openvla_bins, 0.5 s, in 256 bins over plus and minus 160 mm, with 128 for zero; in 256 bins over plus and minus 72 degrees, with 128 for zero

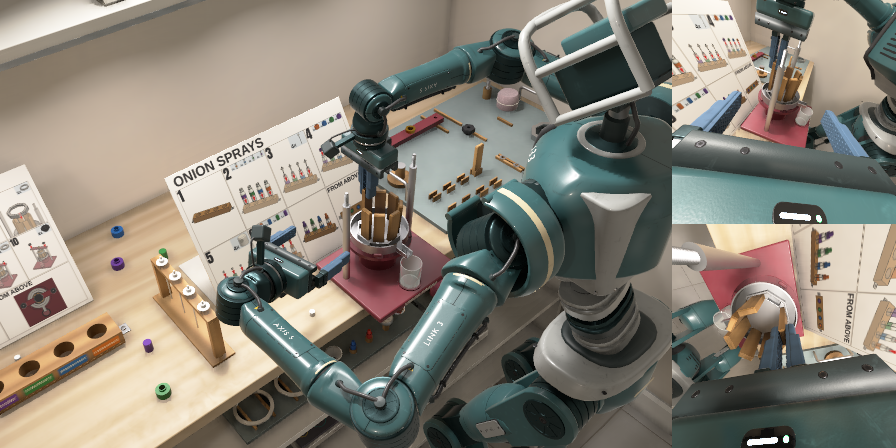R 64 -68 1386, 1 73 69, -66 -51 55, 7. L -35 39 1236, 58 -39 72, 81 37 -45, 109. Base. Camera 1057, -3 -74 -67

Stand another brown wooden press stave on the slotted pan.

128 132 131 128 128 128 12 128 128 128 128 128 128 252 128 128 128
